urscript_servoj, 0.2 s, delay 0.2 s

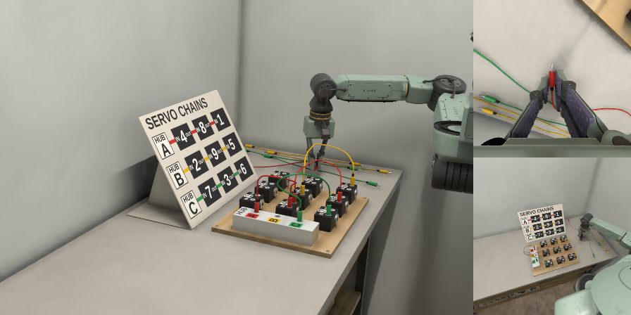R joints 84 109 -83 111 -77 90 -93, 641 -218 51, 5 -10 -99, 85 53 -1, 10. Torso joints 598. Base. Camera 175 1448 604, 38 -87 -30, -91 -41 3
servoj([1.4691, 1.8947, -1.4440, 1.9450, -1.3393, 1.5678, -1.6293])
rq_move(234)
set_torso([0.598])
set_base([0.000, 0.000, 0.0000])

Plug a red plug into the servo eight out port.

servoj([1.3719, 1.9054, -1.4666, 1.9532, -1.4050, 1.6091, -1.2527])
rq_move(239)
set_torso([0.601])
